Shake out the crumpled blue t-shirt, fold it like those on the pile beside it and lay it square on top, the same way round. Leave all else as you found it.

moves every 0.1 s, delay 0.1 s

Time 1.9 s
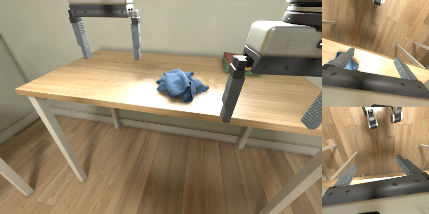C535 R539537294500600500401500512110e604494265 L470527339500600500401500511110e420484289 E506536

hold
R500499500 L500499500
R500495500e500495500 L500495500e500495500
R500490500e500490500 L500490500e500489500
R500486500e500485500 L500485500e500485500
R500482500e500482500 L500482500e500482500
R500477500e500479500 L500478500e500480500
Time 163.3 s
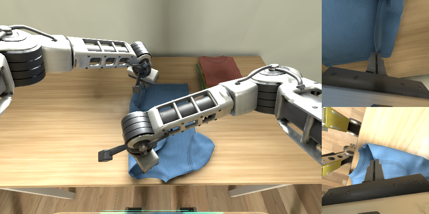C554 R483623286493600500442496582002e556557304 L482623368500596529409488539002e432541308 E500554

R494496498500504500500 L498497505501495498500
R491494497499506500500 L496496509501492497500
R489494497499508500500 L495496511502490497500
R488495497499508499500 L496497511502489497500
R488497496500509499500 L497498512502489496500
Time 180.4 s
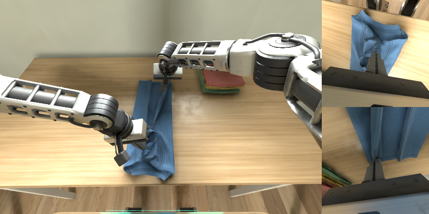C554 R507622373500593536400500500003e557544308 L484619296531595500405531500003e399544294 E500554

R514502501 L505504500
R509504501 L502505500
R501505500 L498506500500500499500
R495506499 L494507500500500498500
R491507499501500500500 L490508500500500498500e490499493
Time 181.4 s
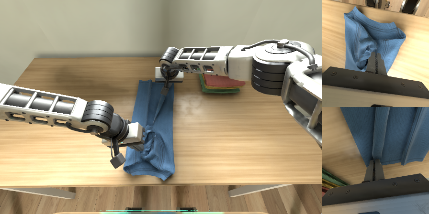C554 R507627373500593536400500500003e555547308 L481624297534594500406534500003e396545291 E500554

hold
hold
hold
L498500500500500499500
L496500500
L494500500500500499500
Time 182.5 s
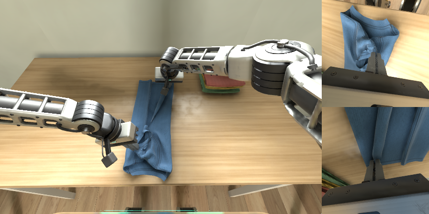C554 R507627373500593536400500500003e555547308 L476624297537593500407537500003e390543286 E500554

hold
hold
hold
hold
R500500500500500500514 L500500500500500500515
hold
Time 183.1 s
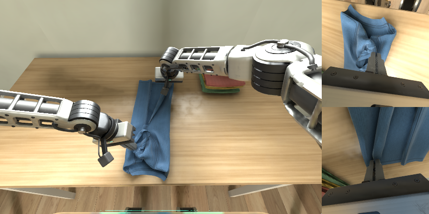C554 R507627373500593536400500500003e555547308 L475624298538593500407538500003e390543285 E500554

hold
hold
hold
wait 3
R499494499500500500503 L497494500500500501504
R497486497500500500508 L493488500499500502510
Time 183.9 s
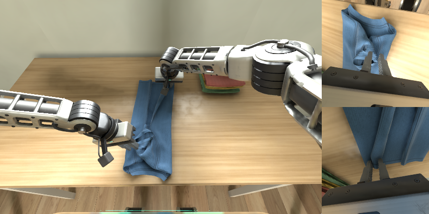C554 R506626373500593536400500500020e555546308 L475623297537593500407537500022e389543285 E500554

R498479494499500499500 L489482500499500504500
R500476491498500499503 L486480501500500505500
R504477489498500500500 L484480504500500507500
R511479487498500500503 L482482507500500508504
R518481485498500500500 L481484511500501508500
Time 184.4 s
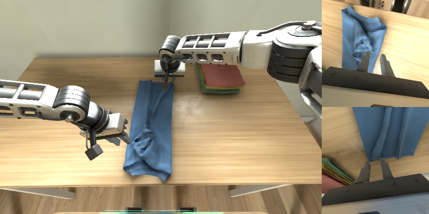C554 R508614368500594534400500500031e563538309 L467613299527596500404527500032e386535283 E500554

R523484484497500500500 L481487514500500508500
R522489486 L484491513500500506500
R518493489498500500500 L488494510500500504500e501491501
R510497494 L494497506500500503500
hold
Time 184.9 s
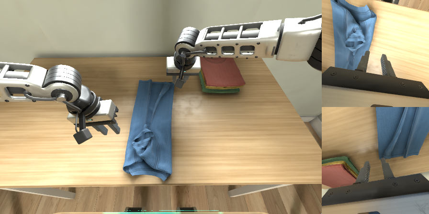C554 R518608361500595531400500500031e575533307 L459608305518598500402518500032e385530283 E500554

hold
hold
hold
R500500500
R499500499 L501500498499498500500
R497500497499501500500 L505500496499495500500
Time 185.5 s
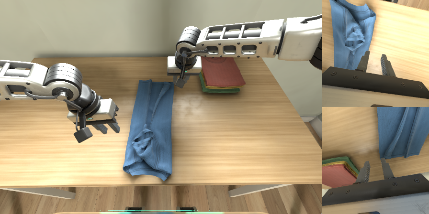C554 R518608361500595531400500500031e575533307 L459608305517599500401517500032e386529283 E500554

R494500495498501500500 L510500493499491500500
R492501492497501501500 L513501491498487500500
R490502491497502501500 L515501490497485500500
R489502490497502500500 L517501489497485499500
R489502490496502500500 L517501489498485499500
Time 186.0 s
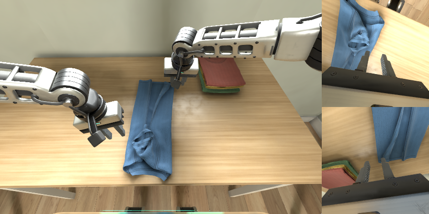C554 R515608358500596527400499502031e573533308 L465608301517599500403517481032e389531287 E500554

R489502490496501501500 L516501488497485500500
R489502490497501501500 L517501489497485500500
R488503490497502501500 L517502489497484500500
R487503490496502500500 L517502489497484500500
R487503490496502500500 L517502489498485500500
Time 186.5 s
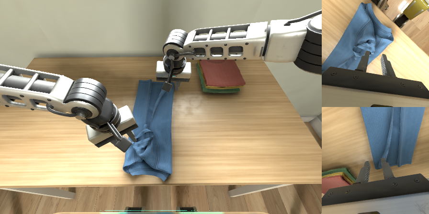C554 R508610352500598521400499505031e569534309 L474609295517598500413515453032e395535292 E500554

R487505489497502501500 L517503489498485500500
R487507488497502501500 L517505489497484501500
R486508488496502500500 L517508490497484501500
R485509489496502500500 L518510490498485501500e521513510
R485511489497503500500 L517511489498485501500
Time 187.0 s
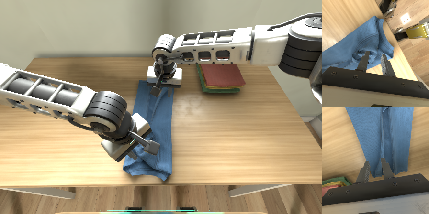C554 R501613346500599514400499509031e563537309 L484611289516599500431511428032e405542298 E500554

R485512488497503500500 L518512489498485501500
R486511490497502500500 L516511491498486501500
R489509492497501501500 L512509493498489500500
R494506495 L507506496499494500500
R497502498 L503502498500498500500
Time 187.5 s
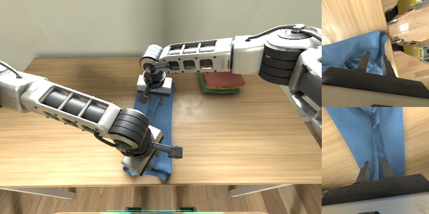C554 R493619340500600507401499514031e556541309 L493618283515599500453507412032e416551301 E500554

hold
hold
hold
R500503500 L500503500
R500506499 L500507500
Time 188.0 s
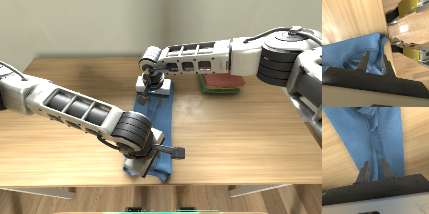C554 R492620340499600507401498514031e556542309 L493618283515599500454507412032e416552301 E500554

R500510498 L501511500
R501512498 L501513500
R501513498 L501514500
R500512498 L501514499500500501500
R500510499500500499500 L501512499
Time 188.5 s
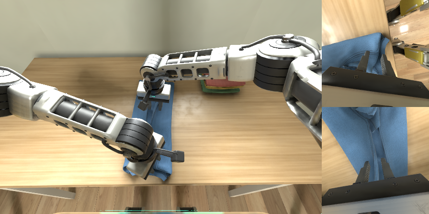C554 R493625339499600507401499514031e555544308 L494625283514599500454507412032e417555300 E500554

R501507500 L501508500
R500504500 L500504500
hold
L500500500
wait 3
R500500500500500500491 L500500499500500500490
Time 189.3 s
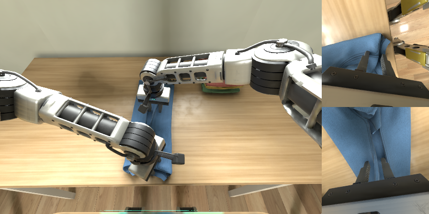C554 R493628339500600507401499514031e554546308 L494628283514599500454506412032e418557300 E500554

R500500500500500500483 L499500498500500500482
hold
R500500500500500500493 L499500498500500500494
L499500498
R500500500500500500504 L499500498
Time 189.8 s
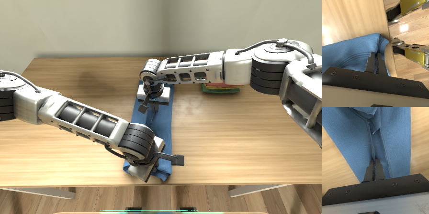C554 R493628339500600507401499514005e554546308 L494628282514599500453506412006e418557299 E500554

L499500499
hold
R500500500500500500497
L500500500500500500495
hold
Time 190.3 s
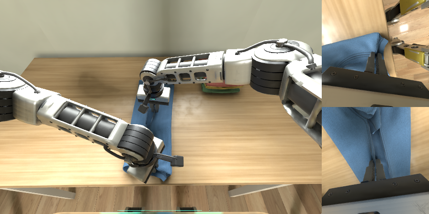C554 R493628339500600507401499514003e554546308 L493628282514599500454506412002e418557299 E500554

hold
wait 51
R501498500 L501498500
R502496500 L503496500499499500500
R503494500500499500500 L504494499499498500500
R504493501 L504493499500497500500
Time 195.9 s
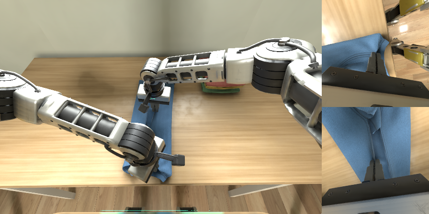C554 R493626339500600507401499513003e555545308 L494626281514599499455506411002e418557300 E500554

R505493501499499500500 L505492499500497499500
R504493500499498500500 L505493499500497499500
R503494500 L504494499500498500500
R502496501 L503496499499498500500
R501498501 L502498499
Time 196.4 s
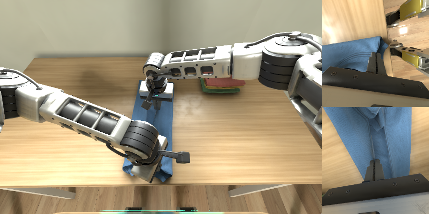C554 R495623339500600506401500511003e557543309 L496623281514599500460506409002e420556300 E500554

R501499500
hold
hold
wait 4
R504499500500499501500 L506499499500499500500
R509498501 L512498498500498500500
